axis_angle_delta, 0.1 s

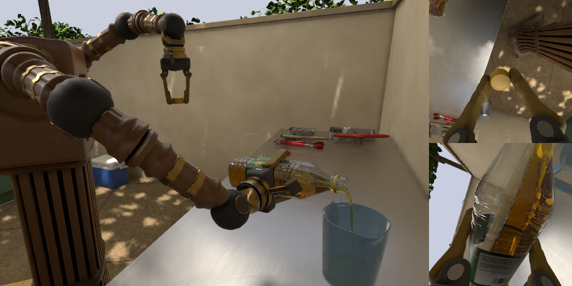R 603 -468 1089, 87 49 0, 6 -11 -99, 88. L 419 -149 1253, 0 0 -100, -99 15 0, 34. Camera 260 -971 1329, 31 92 -26, 95 -33 -3

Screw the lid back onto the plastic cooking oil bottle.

right position: 0.0 0.0 0.0; rotation: -0.93 -0.36 0.02 2.2; gripper: 7.9
left position: -0.1 0.0 0.0; gripper: 2.4
